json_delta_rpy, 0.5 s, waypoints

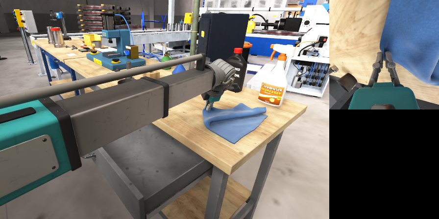R 214 -894 935, 38 -27 -89, -82 35 -45, 4. Camera -212 -296 1277, 68 -58 -45, -64 -77 2

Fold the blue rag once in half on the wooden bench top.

{"arm": {"position": {"x": -53.5, "y": 19.3, "z": 67.6}, "rotation": {"roll": -9.7, "pitch": -28.9, "yaw": 5.8}, "grip": 0.00}}
